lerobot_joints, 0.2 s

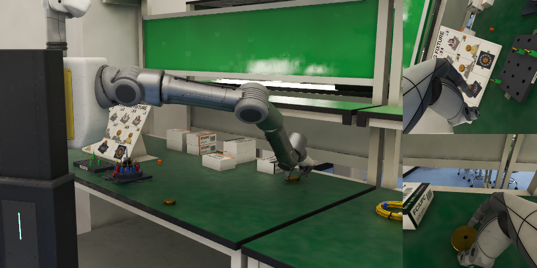R joints 24 84 -68 69 21 5 125, 598 -715 21, 37 38 -85, 71 -70 0, 33, tips 13 14 134, 17 79 135, 7 48 68, -11 46 60. L joints 64 90 -92 137 11 -39 47, 559 299 180, 44 26 -86, -64 76 -9, 10, tips 15 -32 134, 17 -70 135, 7 -47 80, -11 -44 71. Torso joints 674. Base. Camera -1227 -861 515, 94 28 -18, 28 -96 0
{"right_j1.pos": 24.4, "right_j2.pos": 83.7, "right_j3.pos": -68.4, "right_j4.pos": 68.9, "right_j5.pos": 21.4, "right_j6.pos": 4.6, "right_j7.pos": 124.9, "right_grip.pos": 32, "right_thumb_x.pos": 12.6, "right_thumb_y.pos": 14.0, "right_thumb_z.pos": 133.8, "right_index_x.pos": 16.6, "right_index_y.pos": 78.8, "right_index_z.pos": 135.3, "right_middle_x.pos": 7.0, "right_middle_y.pos": 48.3, "right_middle_z.pos": 68.0, "right_ring_x.pos": -10.6, "right_ring_y.pos": 46.4, "right_ring_z.pos": 60.5, "left_j1.pos": 63.7, "left_j2.pos": 90.2, "left_j3.pos": -91.8, "left_j4.pos": 137.0, "left_j5.pos": 10.7, "left_j6.pos": -39.0, "left_j7.pos": 47.3, "left_grip.pos": 10, "left_thumb_x.pos": 15.4, "left_thumb_y.pos": -31.8, "left_thumb_z.pos": 134.4, "left_index_x.pos": 16.5, "left_index_y.pos": -69.9, "left_index_z.pos": 135.2, "left_middle_x.pos": 7.1, "left_middle_y.pos": -46.9, "left_middle_z.pos": 79.6, "left_ring_x.pos": -10.6, "left_ring_y.pos": -43.7, "left_ring_z.pos": 70.9, "t1.pos": 674.0, "forward.pos": 0.0, "left.pos": 0.0, "turn_left.pos": 0.0}

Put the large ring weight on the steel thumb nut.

{"right_j1.pos": 23.9, "right_j2.pos": 84.0, "right_j3.pos": -67.6, "right_j4.pos": 69.4, "right_j5.pos": 21.3, "right_j6.pos": 4.3, "right_j7.pos": 124.8, "right_grip.pos": 18, "right_thumb_x.pos": 14.4, "right_thumb_y.pos": 40.5, "right_thumb_z.pos": 129.7, "right_index_x.pos": 19.6, "right_index_y.pos": 55.8, "right_index_z.pos": 129.3, "right_middle_x.pos": 7.1, "right_middle_y.pos": 47.9, "right_middle_z.pos": 68.1, "right_ring_x.pos": -10.6, "right_ring_y.pos": 46.6, "right_ring_z.pos": 60.5, "left_j1.pos": 63.6, "left_j2.pos": 90.3, "left_j3.pos": -91.8, "left_j4.pos": 137.1, "left_j5.pos": 10.5, "left_j6.pos": -39.0, "left_j7.pos": 47.4, "left_grip.pos": 10, "left_thumb_x.pos": 15.7, "left_thumb_y.pos": -31.8, "left_thumb_z.pos": 134.4, "left_index_x.pos": 16.2, "left_index_y.pos": -69.9, "left_index_z.pos": 135.1, "left_middle_x.pos": 7.1, "left_middle_y.pos": -47.0, "left_middle_z.pos": 79.8, "left_ring_x.pos": -10.6, "left_ring_y.pos": -43.7, "left_ring_z.pos": 71.0, "t1.pos": 674.4, "forward.pos": -0.1, "left.pos": 0.0, "turn_left.pos": 0.0}
